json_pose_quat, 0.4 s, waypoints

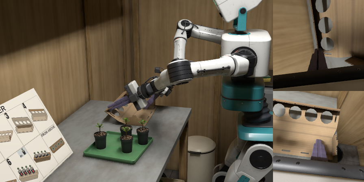R 516 7 20, 65 -1 -76, -2 -100 -1, 0. L 638 207 78, 88 -2 -47, -47 1 -88, 2. Base. Camera 97 1765 681, 24 -92 -30, -97 -25 -3
{"right": {"position": [0.516, 0.007, 0.020], "rotation": [0.000, 0.937, -0.009, 0.348], "gripper": 0.000}, "left": {"position": [0.638, 0.207, 0.078], "rotation": [0.360, -0.602, 0.611, -0.367], "gripper": 0.002}, "base": [0.000, 0.000, 0.000]}

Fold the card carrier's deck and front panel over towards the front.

{"right": {"position": [0.514, 0.006, 0.015], "rotation": [0.003, 0.940, -0.008, 0.341]}, "left": {"position": [0.641, 0.208, 0.085], "rotation": [0.290, -0.638, 0.648, -0.298], "gripper": 0.000}}
